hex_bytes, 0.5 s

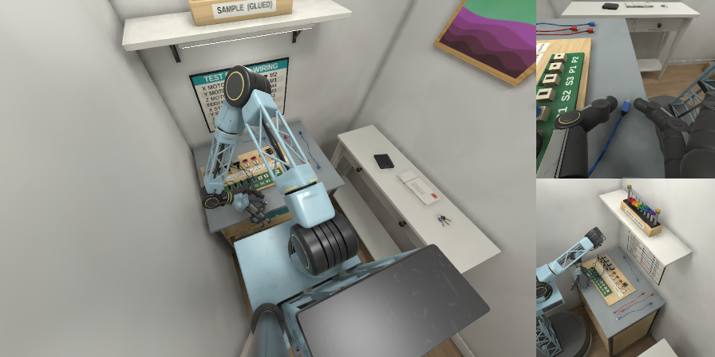R -33 862 409, 81 56 19, 22 2 -97, 26, tips 0 -26 176, 30 125 157, 0 24 178, -30 123 159. Base. Camera 900, 0 84 54, 100 0 0

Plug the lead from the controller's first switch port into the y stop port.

76480F86A8287DB7F2D9C8008107FC8008008008007DF7FC8007F080F800800800
